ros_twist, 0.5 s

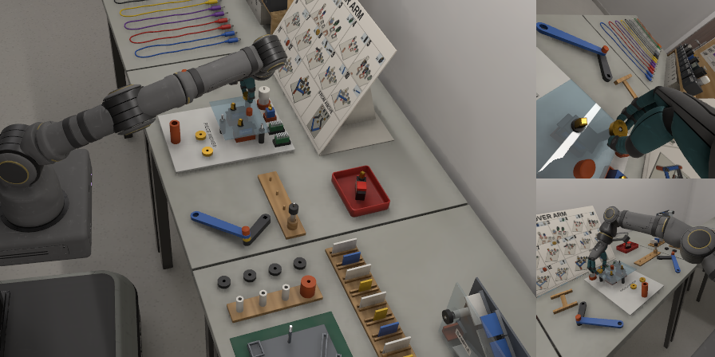R 565 178 64, 0 0 -100, -13 99 0, 20, tips 13 21 104, 17 54 105, 3 53 105. Camera 353 -1159 1134, 14 69 -71, 99 -16 4

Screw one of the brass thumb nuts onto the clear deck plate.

twist: {linear: {x: 0.000, y: 0.002, z: 0.000}, angular: {x: 0.00, y: 0.00, z: -0.62}}
gripper: {position: 0.005}
thumb: {thumb_x: 0.000, thumb_y: 0.000, thumb_z: 0.000}
index: {index_x: 0.000, index_y: 0.000, index_z: 0.000}
middle: {middle_x: 0.000, middle_y: 0.000, middle_z: 0.000}
